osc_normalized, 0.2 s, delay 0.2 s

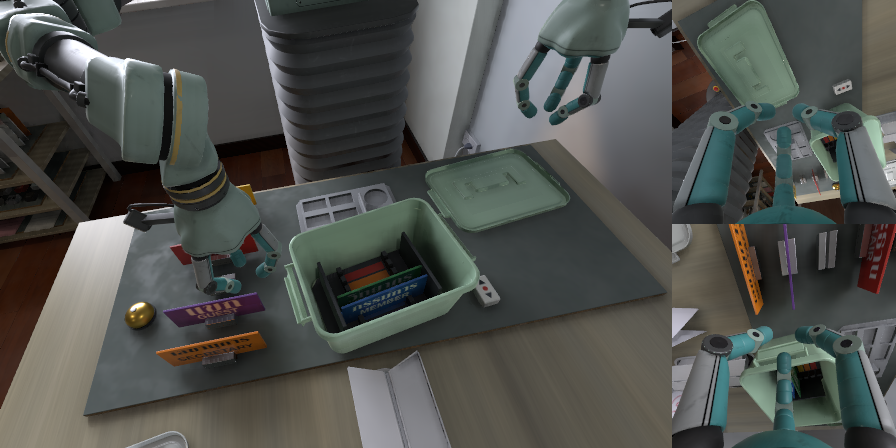R 586 -263 168, 3 1 -100, -74 67 -1, 29, tips 0 -23 147, 19 11 146, -19 11 146. L 495 222 261, 0 0 -100, 99 12 0, 23, tips 0 20 146, 17 -10 146, -17 -10 146. Base. Camera 863 -173 554, -64 10 -76, 24 97 -7

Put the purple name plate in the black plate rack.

[-0.026, -0.127, -0.051, -0.001, 0.011, -0.204, 0.59, 0.000, 0.000, 0.000, 0.000, 0.000, 0.000, 0.000, 0.000, 0.000, 0.000, -0.002, 0.001, 0.000, 0.000, 0.000, 0.67, 0.000, 0.000, 0.000, 0.000, 0.000, 0.000, 0.000, 0.000, 0.000, 0.000, 0.000, 0.000]
